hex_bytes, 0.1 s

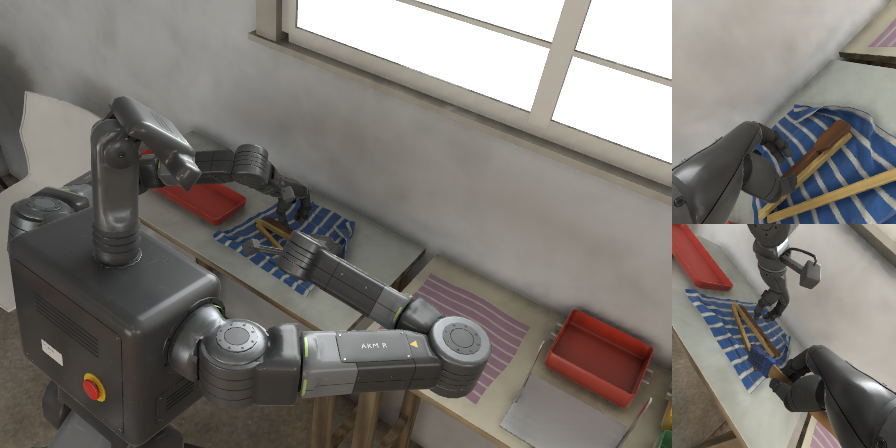R 14 883 896, 8 98 16, 22 -17 96, 0, tips 30 50 120, 24 59 127, 7 44 122, -10 43 56, -22 42 51. L -40 919 1108, 1 100 0, -73 1 -68, 24, tips 15 -27 124, 24 -66 125, 7 -65 125, -10 -40 66, -21 -39 59. Base. Camera 1757, 4 64 77, 100 -7 0

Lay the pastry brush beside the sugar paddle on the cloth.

800800800800800800FFF8008008008008008008008008008008008008008008007BB8177F480480D8A2D5B8017EF800800814800800816800800800800800800800800800800
